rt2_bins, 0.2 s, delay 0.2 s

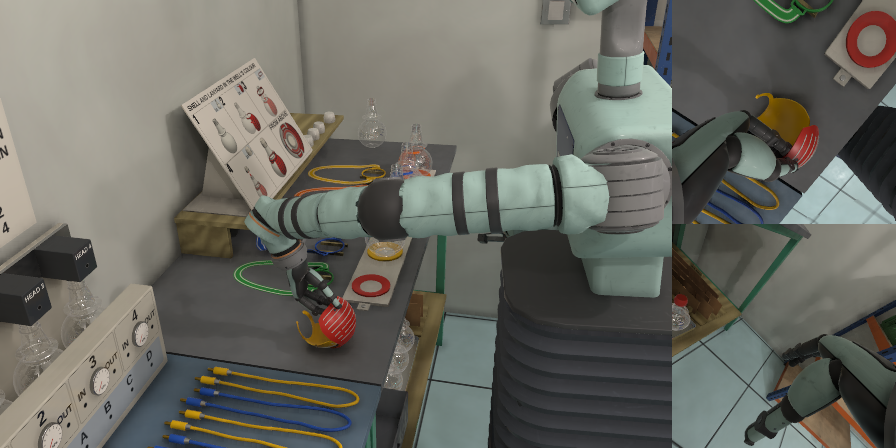R 126 -382 722, 0 0 -100, -11 -99 0, 81, tips 13 -9 104, 20 87 105, 5 87 105. L 475 78 898, -85 15 -50, -48 15 86, 0, tips 11 -36 104, 18 -43 106, 5 -46 105. Base. Camera 269 1061 1596, 17 -87 -47, -98 -17 -5

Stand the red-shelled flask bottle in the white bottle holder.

0 128 128 128 128 128 128 0 128 128 128 128 128 128 128 128 128 117 134 130 123 120 128 255 128 128 128 128 128 128 128 128 128 128 128 128
